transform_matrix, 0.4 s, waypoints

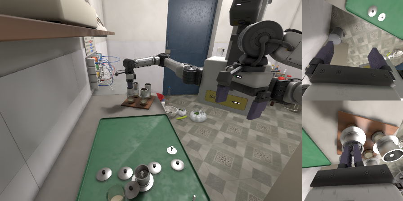R 162 -665 957, 0 0 -100, -69 -72 0, 10. L 475 71 1153, 0 0 -100, -52 -86 0, 94. Base. Camera 904 82 1329, -73 -53 -43, -60 80 2
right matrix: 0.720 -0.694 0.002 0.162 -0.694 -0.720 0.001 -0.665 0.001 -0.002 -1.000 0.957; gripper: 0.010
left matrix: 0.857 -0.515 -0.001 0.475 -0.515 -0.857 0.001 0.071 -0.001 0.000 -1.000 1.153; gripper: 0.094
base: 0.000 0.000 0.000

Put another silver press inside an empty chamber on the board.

right matrix: 0.720 -0.694 0.003 0.162 -0.694 -0.720 0.001 -0.665 0.001 -0.003 -1.000 0.946; gripper: 0.000
left matrix: 0.857 -0.515 -0.001 0.475 -0.515 -0.857 0.001 0.071 -0.001 -0.001 -1.000 1.152
